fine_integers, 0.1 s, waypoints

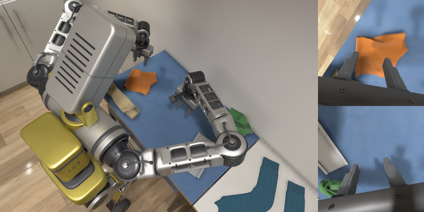R 424 -172 959, 0 0 -100, 10 99 0, 48. L 506 187 914, -1 3 -100, 30 -95 -3, 49. Base. Camera -84 -361 1789, 45 28 -85, 67 -73 11
42396,-17201,95882,1647,31329,7,4784,50550,18654,91368,-30735,-4674,41,4911,0,0,0

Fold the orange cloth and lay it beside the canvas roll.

44834,-24116,96896,3319,31201,0,5384,51263,16580,93103,-30878,-4294,71,5361,-25,0,-1
